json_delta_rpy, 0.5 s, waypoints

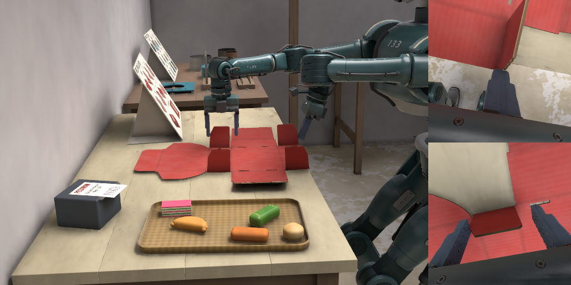R 611 -121 55, 0 0 -100, -100 0 0, 81. L 350 -117 35, 34 0 -94, 0 -100 0, 0. Base. Camera 604 1553 538, 2 -96 -30, -100 -1 -4

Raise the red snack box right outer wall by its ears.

{"right": {"position": {"x": -13.6, "y": 1.2, "z": 13.4}, "rotation": {"roll": 0.1, "pitch": 0.1, "yaw": -0.1}}, "left": {"position": {"x": 22.1, "y": 0.9, "z": 22.1}, "rotation": {"roll": -0.1, "pitch": -8.8, "yaw": 0.2}, "grip": 0.01}, "base": {"forward": 0.1, "left": 0.0, "turn_left": 0.0}}
